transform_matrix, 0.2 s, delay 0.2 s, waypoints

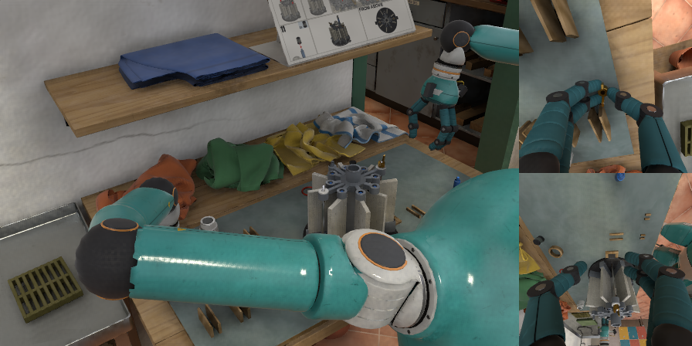R 428 -252 193, 0 26 -97, -100 0 0, 53, tips 0 -36 145, 12 35 146, -12 35 146. L 468 392 32, 0 0 -100, 31 95 0, 5, tips 0 11 145, 12 -12 146, -12 -11 146. Base. Camera -257 574 753, 74 -41 -53, -51 -86 -6
right matrix: -0.001 -1.000 -0.001 0.428 -0.966 0.001 0.259 -0.252 -0.259 0.001 -0.966 0.193; gripper: 0.053; thumb: 0.000 -0.036 0.145; index: 0.012 0.035 0.146; middle: -0.012 0.035 0.146
left matrix: -0.949 0.314 0.000 0.468 0.314 0.949 0.004 0.392 0.001 0.004 -1.000 0.032; gripper: 0.005; thumb: 0.000 0.011 0.145; index: 0.012 -0.012 0.146; middle: -0.012 -0.011 0.146
base: 0.000 0.000 0.000

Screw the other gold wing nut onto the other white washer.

right matrix: -0.006 -1.000 -0.001 0.428 -0.966 0.006 0.259 -0.251 -0.259 0.003 -0.966 0.193; gripper: 0.054; index: 0.012 0.036 0.146
left matrix: -0.952 0.306 0.000 0.468 0.306 0.952 0.004 0.392 0.002 0.003 -1.000 0.052; gripper: 0.000; thumb: 0.000 0.005 0.142; index: 0.012 -0.008 0.145; middle: -0.012 -0.007 0.145
